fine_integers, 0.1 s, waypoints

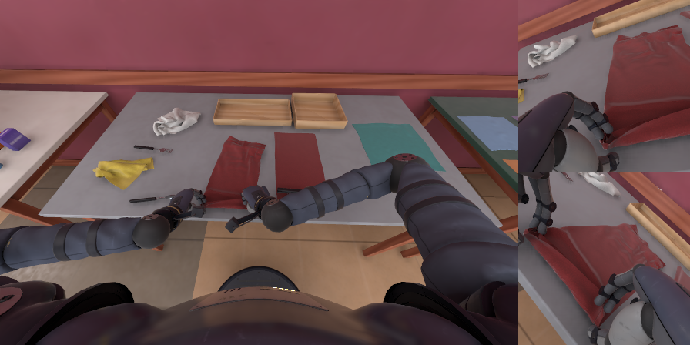R 377 33 23, 6 12 -99, 93 35 10, 25, tips 16 27 124, 24 67 125, 6 66 125, -10 41 64, -21 39 59. L 379 198 24, 17 -27 -95, -96 -24 -11, 24, tips 15 -28 124, 23 -66 125, 6 -66 125, -10 -40 65, -21 -39 59. Base. Head 0 54. Camera 123 0 584, 58 0 -81, 0 -100 0
37721,3280,2263,-17686,-25643,-2122,2455,1551,2663,12437,2376,6671,12474,623,6566,12504,-994,4117,6362,-2142,3879,5904,37914,19790,2389,23497,-18679,4681,2353,1537,-2767,12420,2346,-6623,12470,628,-6616,12488,-985,-4039,6540,-2130,-3877,5916,0,0,0,-6,9495

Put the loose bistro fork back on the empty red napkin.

37257,3328,3060,-17163,-24653,-1008,2373,1516,2736,12429,2377,6588,12575,620,6557,12507,-988,4114,6442,-2111,3886,5924,37478,19825,3135,23151,-18114,2915,2360,1534,-2764,12417,2404,-6671,12503,626,-6619,12506,-987,-4036,6615,-2104,-3882,5928,0,0,1,-10,9492
